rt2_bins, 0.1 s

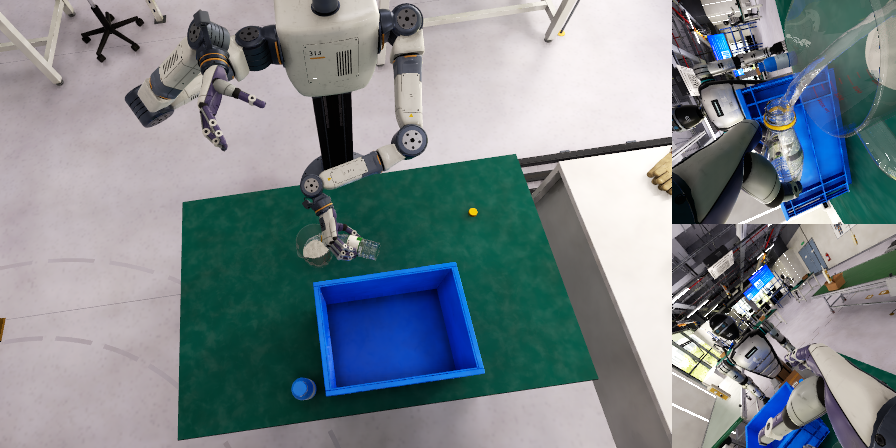R 490 -226 671, 71 66 -24, 67 -74 -4, 96, tips 15 -12 123, 21 106 124, 4 106 125, -13 107 122, -28 104 102. L 630 -16 192, 42 79 -45, -88 47 1, 47, tips 17 -14 125, 21 -75 126, 3 -78 125, -13 -74 121, -28 -69 109. Camera 1042 -60 1350, -39 0 -92, 13 99 -6

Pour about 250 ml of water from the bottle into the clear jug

0 128 128 128 128 128 128 0 128 128 128 128 128 128 128 128 128 128 128 128 128 128 128 128 128 128 128 128 128 169 128 128 128 128 128 128 128 128 128 128 128 128 128 128 128
